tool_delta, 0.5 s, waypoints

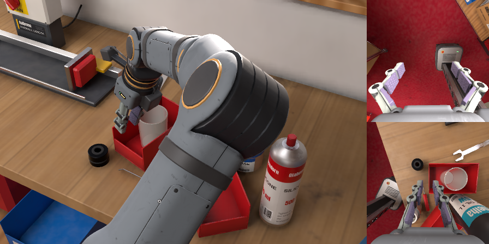R -114 627 698, -26 94 24, 69 1 72, 24. L -741 629 361, 0 100 0, 95 0 30, 106. Camera 765, 0 67 74, 100 0 0

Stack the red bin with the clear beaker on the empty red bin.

R484504602500503496500 L499500500500500500500
